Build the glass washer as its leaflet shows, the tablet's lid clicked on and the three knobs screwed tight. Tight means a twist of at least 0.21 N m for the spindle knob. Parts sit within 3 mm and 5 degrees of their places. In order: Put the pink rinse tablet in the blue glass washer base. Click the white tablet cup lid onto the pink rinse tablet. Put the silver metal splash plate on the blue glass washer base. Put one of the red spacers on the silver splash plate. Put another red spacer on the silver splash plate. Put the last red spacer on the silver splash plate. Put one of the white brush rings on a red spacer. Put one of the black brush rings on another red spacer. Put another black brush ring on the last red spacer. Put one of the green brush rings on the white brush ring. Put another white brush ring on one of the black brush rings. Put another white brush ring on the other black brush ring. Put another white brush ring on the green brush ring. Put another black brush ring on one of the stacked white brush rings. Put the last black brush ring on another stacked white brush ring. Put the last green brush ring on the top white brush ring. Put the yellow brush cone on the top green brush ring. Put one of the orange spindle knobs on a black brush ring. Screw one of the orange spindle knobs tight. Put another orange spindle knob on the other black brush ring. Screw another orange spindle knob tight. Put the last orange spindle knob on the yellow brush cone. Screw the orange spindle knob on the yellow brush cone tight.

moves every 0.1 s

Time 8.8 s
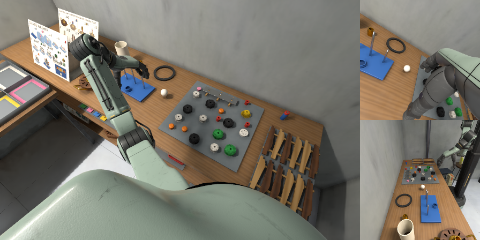C556 R442638397499600499567502574115t519487648i527625649m505626650r484626645e464626310

hold
B500500499
B500500495
B500500489
B500500483
B500500478
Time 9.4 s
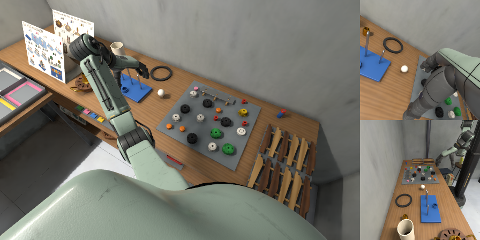C556 R442638397499600499567501574115t519487648i527625649m505626650r484626645e464626310

R501500500 B500500474
R501500500 B500500469
B500500464
R501499500 B500500460
B500500456
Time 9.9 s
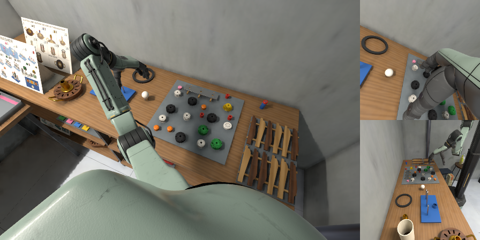C556 R442638397499600499567501574115t519487648i527625649m505626650r484626645e466627310

R501500500 B500500452
R501500500 B500500448
B500500445
B500500442
B500500439
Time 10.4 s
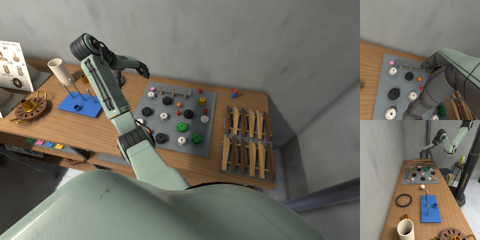C556 R442638397499600499567502574115t519487648i527625649m505626650r484626645e466627310

B500500437
R501500500 B500500435
B500500434
B500500432
B500500432
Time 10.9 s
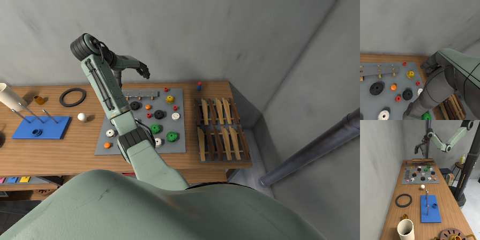C556 R442638397499600499567502574115t519487648i527625649m505626650r484626645e465627310

B500500431
B500500432
B500500432
B500500433
B500500434
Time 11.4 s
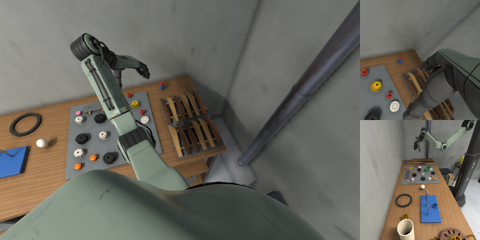C556 R442638397499600499567502574115t519487648i527625649m505626650r484626645e465627310

B500500436
B500500438
B500500441
B500500443
B500500446
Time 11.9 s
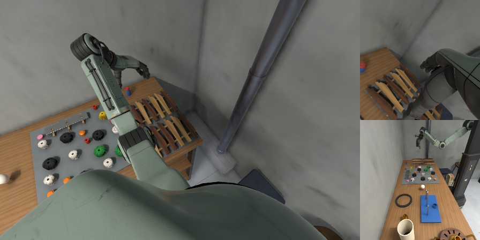C556 R442638397499600499567502574115t519487648i527625649m505626650r484626645e466627310

B500500450
B500500454
R499499499 B500500458
B500500462
B500500467
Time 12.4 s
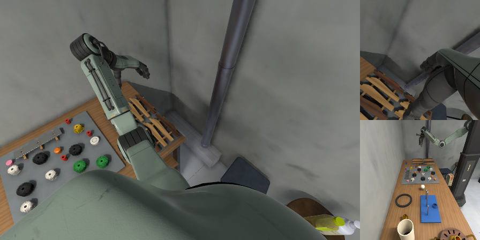C556 R442638397499600499567502574115t519487648i527625649m505626650r484626645e464627310

B500500472
B500500476
B500500481
R499500500 B500500487
B500500492
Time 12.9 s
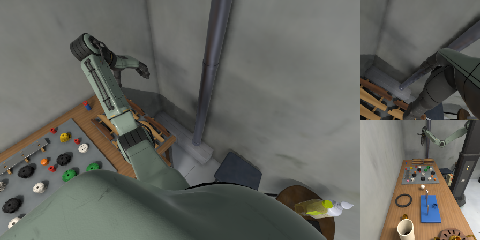C556 R442638397499600499567502574115t519487648i527625649m505626650r484626645e464626310

R499500499
B496500500
B488500501
B479500500
B471500500
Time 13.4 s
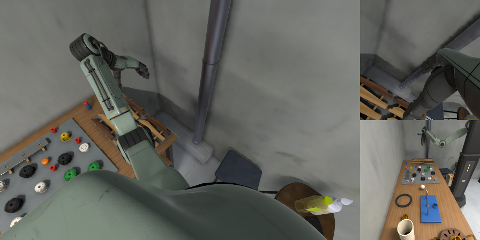C557 R441638397499600498567502574115t519487648i527625649m505626650r484626645e463626309

B464500501
B457500501
B451500500
B447500500
B443500501
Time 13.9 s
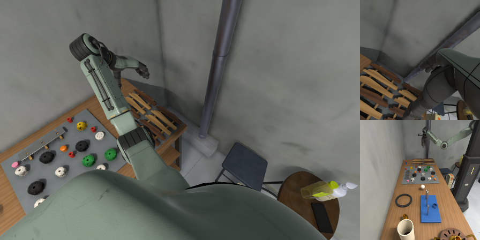C556 R442638397499600499567502574115t519487648i527625649m505626650r484626645e464626309

B441500501
B440500500
B440500500
B441500500
B444500501
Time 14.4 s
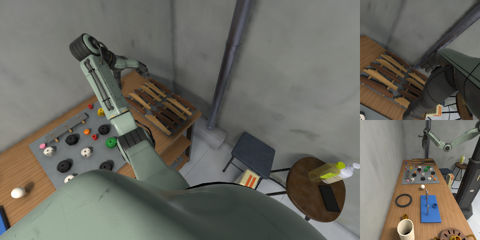C556 R442638397499600499567501574115t519487648i527625649m505626650r484626645e464627310

B448500501
B453500500
B459500500
B466500500
B473500500
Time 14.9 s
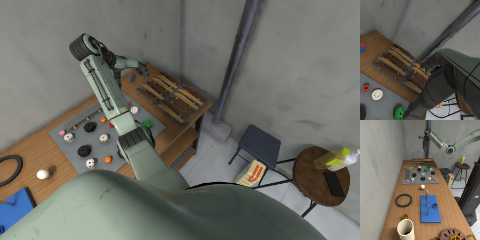C556 R442638397499600499567501574115t519487648i527625649m505626650r484626645e465627310

B481500500
B490500501
hold
B501500504
B501500509
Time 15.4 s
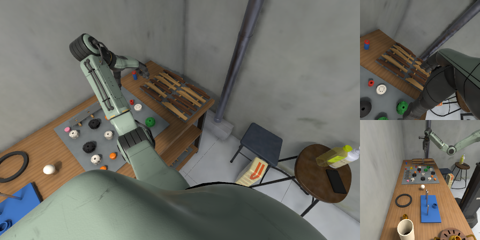C556 R442638397499600499567501574115t519487648i527625649m505626650r484626645e464627310

B501500514
B501500518
B502500523
R499500500 B502500528
B502500532
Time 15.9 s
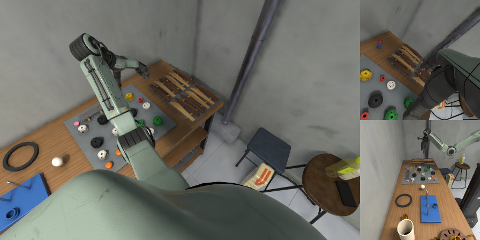C556 R441638397499600499567502574115t519487648i527625649m505626650r484626645e464626310

B502500536
B503500540
B503500544
B503500547
B503500551
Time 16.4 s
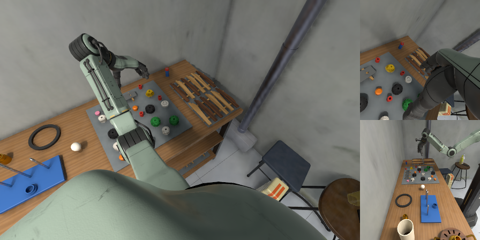C556 R441638397499600499567502574115t519487648i527625649m505626650r484626645e464626310

B504500554
R499500499 B504500557
B504500559
B504500562
B504500564
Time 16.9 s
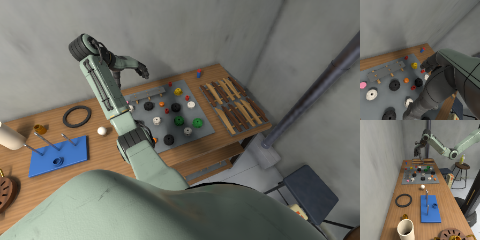C556 R441638397499600499567502574115t519487648i527625649m505626650r484626645e464626310

B504500565
B505500566
B505500568
B505500569
B504500569
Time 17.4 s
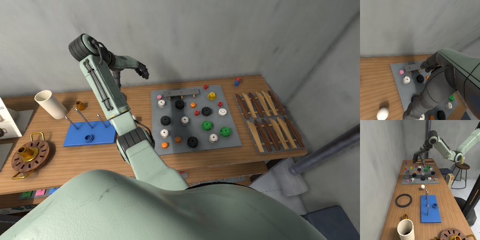C556 R441638397499600499567502574115t519487648i527625649m505626650r484626645e462626309

B504500569
B505500568
B505500568
B505500568
B505500567
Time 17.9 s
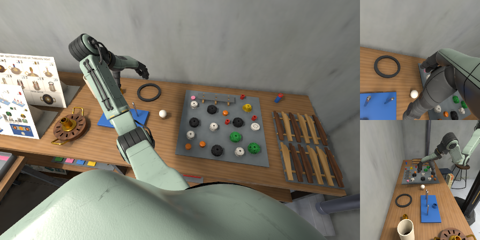C556 R441638397499600499567502574115t519487648i527625649m505626650r484626645e464626310

B504500565
B504500563
B504500560
B504500557
B504500555
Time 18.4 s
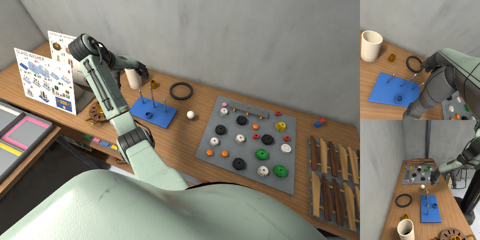C556 R441638397499600499567501574115t519487648i527625649m505626650r484626645e464626310

B504500552
B503500549
B503500545
B503500542
R501499500 B503500538
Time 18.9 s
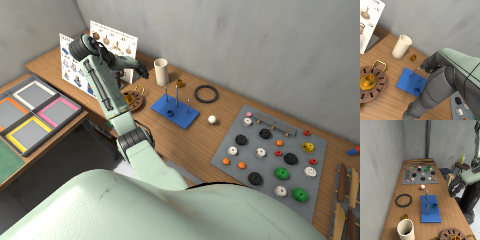C556 R441638397499600499567501574115t519487648i527625649m505626650r484626645e464626310

B502500534
B502500529
R501500500 B502500524
R501500500 B502500520
B501500516
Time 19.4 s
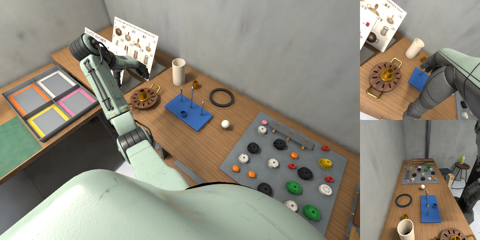C556 R441638397499600499567501574115t519487648i527625649m505626650r484626645e464626310

R501500500 B501500511
B500500506
hold
hold
hold
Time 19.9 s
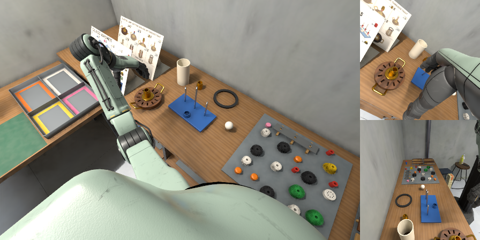C556 R442638397499600499567501574115t519487648i527625649m505626650r484626645e464627310

R500501500 B500500500
R500507500e500507500
R500515500e500516500
R500521500e500521500
R500524500e501523499
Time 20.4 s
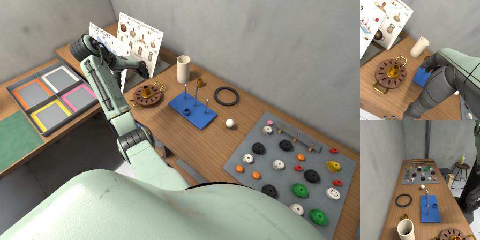C556 R442639397499600499567502574115t519487648i527625649m505626650r484626645e464626310

R500525500e501523499
R500523500e500522499
R500518500e500520500
R501512499e499517502
R501505500
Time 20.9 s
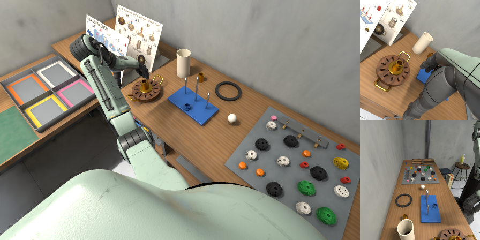C556 R442638397499600499567502574115t519487648i527625649m505626650r484626645e464627310

hold
hold
R500501499
hold
hold
Ri498500500m500490500r500497500
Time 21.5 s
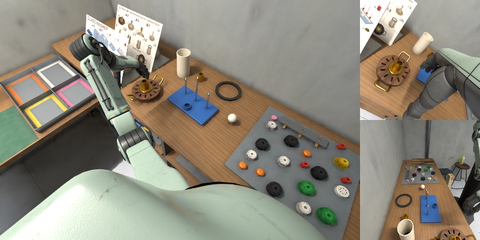C556 R442638397499600499567502574115t519487648i527625649m505625650r484626645e464626310

Ri496500500m500464493r500471500
Ri494500499m501438469r501436480
Ri494500499m502442451r502431450
Rm503466450r503455442
Rr502485459
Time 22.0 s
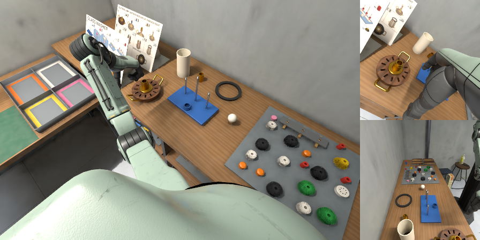C556 R442638397499600499567502574084t519487647i520625648m507555602r486550600e464626310

hold
Rm500499496r500499493
Rr500501495
hold
hold
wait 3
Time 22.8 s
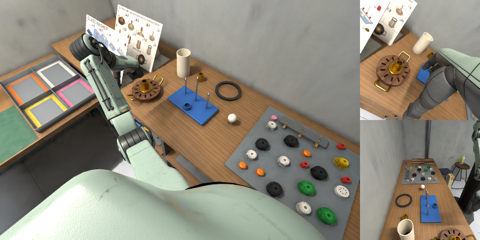C556 R442638397499600499567502574082t519487647i519625648m507552589r487549580e464626310

hold
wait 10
R514502499t500501500i500494502
R530504498500499500500t500504501i500489502
R543505497t500507501i500487501
R551505497t500510501i500488500
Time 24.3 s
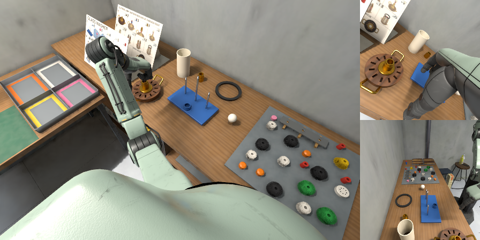C556 R456640396499600499566501575070t520492649i520612650m507552589r487549580e471632309

R554505497t500511501i500490500
R554505497t500511500i500490500
R554505496t500511500i500489500
R553505495t500510500i500489500
R554505494500501499500t500510500i500489500
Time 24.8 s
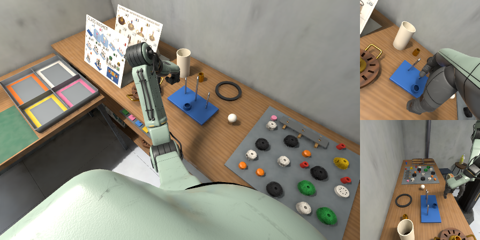C556 R486642394499600499566502575045t520509649i520595650m507552589r487549580e487641306

R555506494500502499500t500510500i500490500
R555505494500503500500t500509500i500495500
R554504493500503500500t500510500i500496500
R554505493500503499500t500499500i500499500
R552504493500504499500t500507499i501488499m500500499r500500499
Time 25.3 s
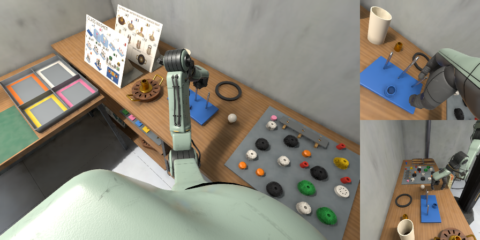C556 R517645391499600499570501571031t520520649i520588650m507552589r487549580e503646303

R551505491499505500500t500501500i500499500m500500501r500499500
R551505488500506500500t500505500
R552504487500506499500t500503500i499504500r500500501
R552503487500506499500
R551504488500506500500
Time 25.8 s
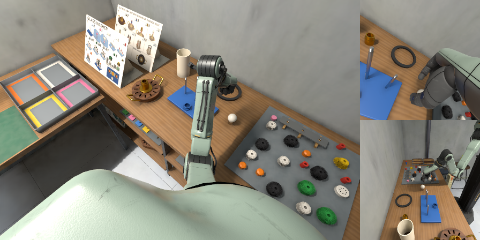C556 R546647385499600499577502563024t520525649i520586650m508552590r487548580e516649300

R551507490500506500500
R553509491500506499500
R553511492500506499500
R553513492500505499500
R552514493500505499500
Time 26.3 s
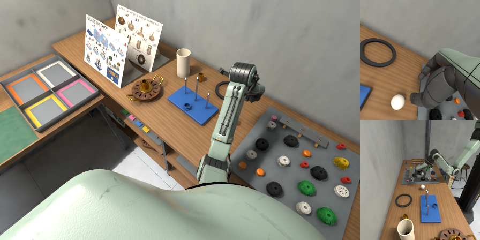C556 R576654380498600498584502555024t520526649i520586650m508552590r487548580e528649296

R550515493501505499500
R549515493501505499500
R550517493500505499500
R550519493500505499500
R549521494501504499500
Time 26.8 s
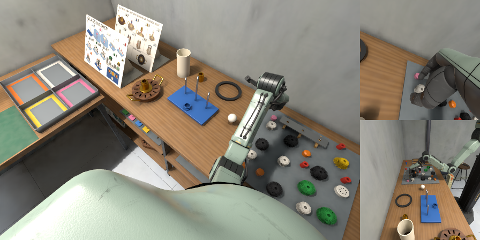C556 R604664377498600498588502547024t520526649i520586650m508552590r487548580e539647294

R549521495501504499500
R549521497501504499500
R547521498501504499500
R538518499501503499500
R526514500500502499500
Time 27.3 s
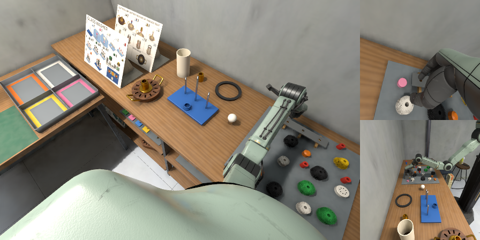C556 R628675375498600499591503541024t520526649i520586650m508552590r487548580e550642294

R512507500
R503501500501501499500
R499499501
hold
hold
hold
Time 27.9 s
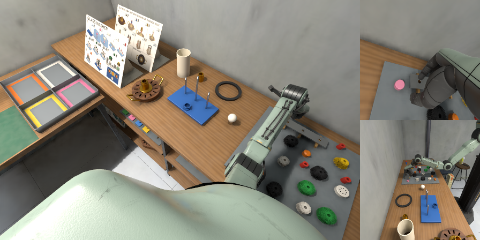C556 R630676375499600499592502540024t520526649i520586650m508552590r487548580e552641294

R494510511
R489520522t500502500i500499500
R488525522m500500499
R491523517t500506499i500495499m500500498r500500498
R495516508t500502500i500498500m500501500r500500499
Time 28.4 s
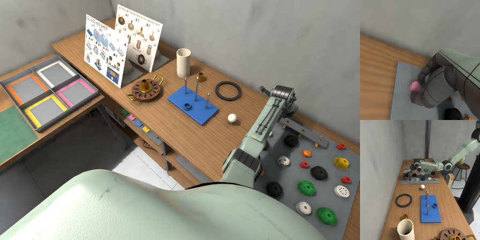C556 R626686383498600499592502540021t520528648i520585650m508552589r487548580e550640297

R498506502t499504500i500497500
Ri500498501r500500501
R500501500t499503500i500497500
Rt500504500i500496500
Rt500504500i500495500
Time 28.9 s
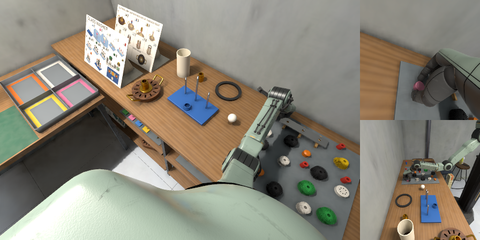C556 R626687385499600499592501540015t519533648i520582650m508553590r487548580e550640298

Rt500504500
Rt500503500i501495500
Rt500504500i501494500
Rt501502499i501495499
Rt501507498i501491497m500500497r500500497
Rt501511497i502487496m500500496r500500496
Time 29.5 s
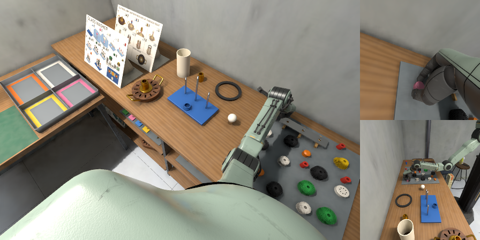C556 R626687385499600500592501540010t520536648i521577650m508553589r487548579e550640298

R499499500t501512497
R499487499t501513497m500500496r500500496
R496473499t501511497i501491497m500500496
R481468498t501509498i501492498m500500496r500500497
R464471497500501500500t501510497i501490497m500500496r500501497
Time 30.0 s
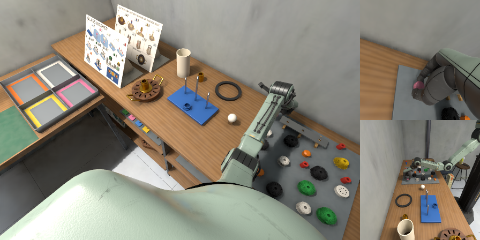C556 R623679384499600500592501540009t520537648i521577650m508553583r487549574e548641298

R454477496499502500500t501511497i501488497m500500496r500501497
R449482495499502500500t501512497r500501497
R447485496499502500500m500500497r500501497
R447487497499502501500i502488497m500501497
R446490496499502501500r500501498
